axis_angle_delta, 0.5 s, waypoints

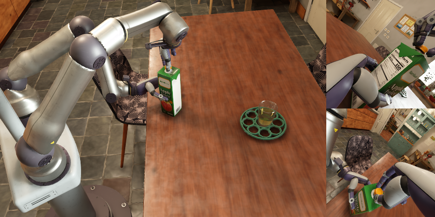R 571 -102 1003, 0 0 -100, 33 94 0, 18, tips 17 33 137, 24 67 138, 6 69 137, -11 28 71. L 576 -100 853, 42 -89 -17, -91 -42 -1, 62, tips 17 -9 137, 26 -88 138, 5 -88 138, -15 -88 134. Camera 128 -947 1697, 31 65 -70, 86 -50 -8

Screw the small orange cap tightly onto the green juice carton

right position: 0.0 0.0 -0.6; gripper: 0.3; thumb: 0.1 2.4 -0.8; index: -0.1 -1.2 -0.4; middle: 0.0 -1.1 -0.5; ring: 0.0 -0.1 0.1
left position: 0.0 0.0 -0.2; rotation: 0.01 1.00 0.10 0.4; gripper: 4.7; thumb: 0.2 -3.8 -0.7; index: -0.2 2.0 -0.3; middle: 0.0 1.0 -0.2; ring: 0.1 0.5 0.0
